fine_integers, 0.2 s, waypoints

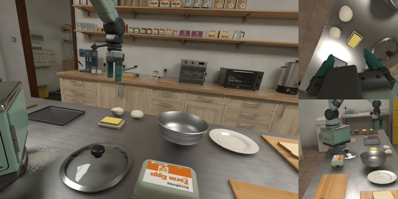R 438 177 238, 0 0 -100, 0 -100 0, 94. Camera 177 -503 353, 56 78 -29, 83 -56 8
43806,17692,23829,31385,-11,-69,9400

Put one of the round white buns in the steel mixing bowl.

45870,20695,20229,31415,1,-1,9400
